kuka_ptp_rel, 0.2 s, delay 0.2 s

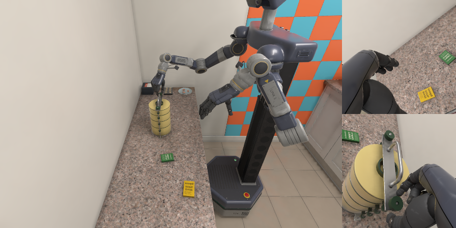R joints 21 59 -47 66 64 -78 -37, 602 -83 260, 0 0 -100, 47 88 0, 20, tips 15 22 124, 15 72 125, 6 43 73, -10 40 63, -21 39 56. L joints -85 -67 142 120 83 -109 9, 321 400 435, 0 0 -100, -100 0 0, 96, tips 15 12 123, 21 -106 124, 4 -106 125, -13 -107 122, -28 -104 102. Torso joints 709. Base. Camera 474 1012 872, 4 -81 -58, -100 -3 -3

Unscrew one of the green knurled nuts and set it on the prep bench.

R: PTP_REL {A1 -0.47, A2 -2.88, A3 -2.03, A4 7.07, A5 -15.45, A6 0.16, A7 24.96}
R: GRIP(20.6)
R: SET_ring({ring_x 0.0, ring_y 0.0, ring_z 1.3})
R: SET_little({little_x -0.4, little_y 0.1, little_z 1.2})
L: PTP_REL {A1 -0.02, A2 0.05, A3 -0.08, A4 -0.03, A5 -0.09, A6 0.04, A7 -0.05}
